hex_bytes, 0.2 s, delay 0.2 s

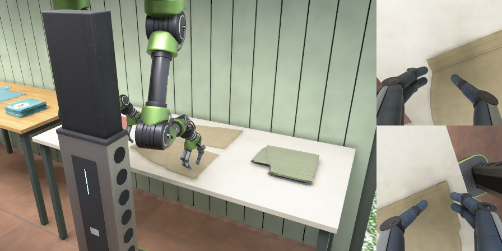R 8 789 1388, 0 100 0, -74 0 -67, 43, tips 0 -31 145, 12 29 146, -12 29 146. L -306 792 1692, 0 100 0, 83 0 55, 44, tips 0 31 146, 12 -30 147, -12 -30 147. Base. Camera 856, -1 39 92, 100 2 0

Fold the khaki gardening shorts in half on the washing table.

7DC80283D8008037E4A748008008008008008008008008007EF7FF82F800800800A63800800800800800800800800800800800800
